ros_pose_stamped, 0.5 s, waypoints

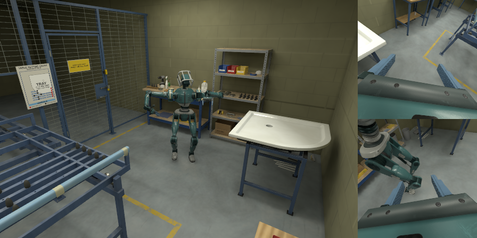R 281 -385 110, -13 81 -57, 99 16 0, 70. L 492 277 320, 85 -9 -52, -10 -99 1, 110. Base. Camera 3035 -195 1141, -93 3 -37, 4 100 0
right_pose: {position: {x: 0.2808, y: -0.3847, z: 0.1098}, orientation: {x: -0.573, y: -0.677, z: -0.300, w: 0.351}}
right_gripper: {position: 0.0697}
left_pose: {position: {x: 0.4918, y: 0.2770, z: 0.3198}, orientation: {x: 0.871, y: -0.043, z: 0.488, w: 0.029}}
left_gripper: {position: 0.1100}
base: {forward: 0.0000, left: 0.0000, turn_left: 0.000}

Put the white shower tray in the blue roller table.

right_pose: {position: {x: 0.2813, y: -0.3840, z: 0.1099}, orientation: {x: -0.573, y: -0.677, z: -0.300, w: 0.351}}
left_pose: {position: {x: 0.4925, y: 0.2777, z: 0.3190}, orientation: {x: 0.872, y: -0.043, z: 0.487, w: 0.029}}
base: {forward: 0.0463, left: 0.0634, turn_left: 0.257}
